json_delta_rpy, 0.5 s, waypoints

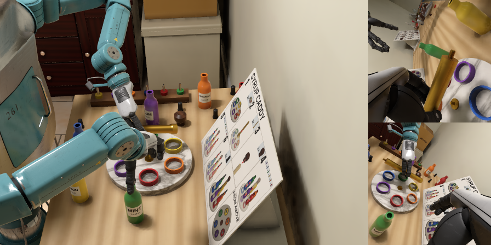R 495 -133 233, 0 0 -100, 21 98 0, 96, tips 15 -12 123, 21 106 124, 4 106 125. L 391 142 105, 38 6 -92, -44 89 -12, 16, tips 16 -34 123, 22 -63 124, 5 -67 124. Base. Camera 789 -874 1026, -20 74 -64, 97 23 -4

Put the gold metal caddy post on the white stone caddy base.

{"right": {"position": {"x": -0.3, "y": -0.3, "z": -0.1}}, "left": {"position": {"x": 30.7, "y": -7.4, "z": 36.6}, "rotation": {"roll": -22.6, "pitch": 12.2, "yaw": 19.4}, "grip": 0.01, "thumb": {"thumb_x": 3.1, "thumb_y": -30.2, "thumb_z": -14.2}, "index": {"index_x": -2.1, "index_y": 20.1, "index_z": -8.7}, "middle": {"middle_x": 0.2, "middle_y": 11.2, "middle_z": -4.1}}, "base": {"forward": -0.2, "left": -0.1, "turn_left": 0.0}}
